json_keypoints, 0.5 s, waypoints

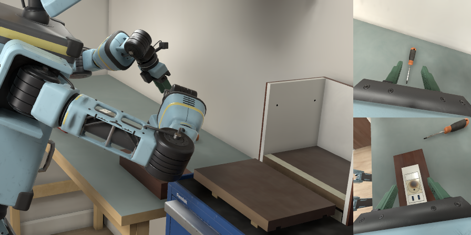R 422 1 113, -10 57 -82, 98 18 0, 78. L 529 265 197, 55 15 -82, 25 -97 0, 50. Base. Camera -88 -1563 728, 32 90 -31, 95 -32 5
{"right": {"points": [434.5, -66.7, 211.3, 373.7, -7.7, 113.2, 470.1, 10.0, 113.1]}, "left": {"points": [462.7, 247.2, 295.8, 537.9, 231.0, 197.3, 520.6, 298.5, 197.6]}, "base": [0.0, 0.0, 0.000]}

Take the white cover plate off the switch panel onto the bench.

{"right": {"points": [433.2, -66.8, 166.2, 373.2, -7.4, 67.9, 469.7, 9.5, 68.1]}, "left": {"points": [462.7, 247.3, 295.6, 538.0, 231.1, 197.2, 520.6, 298.6, 197.5]}, "base": [0.3, 0.0, 0.000]}
